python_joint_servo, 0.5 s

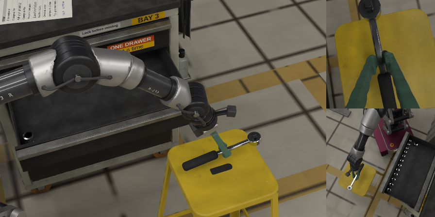R joints 45 74 -7 56 16 27 -14, 562 -579 733, 28 -27 -92, -70 -71 0, 13. Torso joints 176. Camera -416 -872 1974, 62 31 -73, 42 -91 -2
arm.servo_j([0.791, 1.287, -0.115, 0.984, 0.284, 0.476, -0.246])
arm.gripper.move(0.013)
torso.move(0.176)

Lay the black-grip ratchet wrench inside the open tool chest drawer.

arm.servo_j([0.723, 1.148, -0.131, 1.160, 0.283, 0.450, -0.204])
arm.gripper.move(0.000)
